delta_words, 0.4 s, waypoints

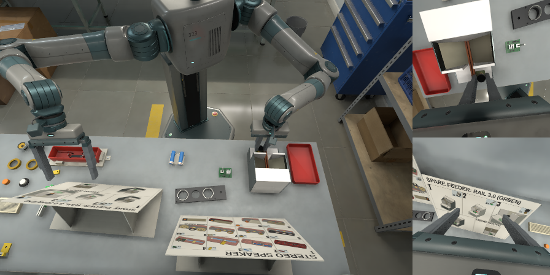R -424 643 245, 1 85 -53, -100 0 -3, 128. L 228 806 430, -1 100 -1, -100 -1 5, 25. Base. Camera 919, 0 86 51, 100 0 0

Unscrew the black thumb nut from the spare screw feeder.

R right 0 L left 1 up 1 tipaway 0 open 13 B500500500
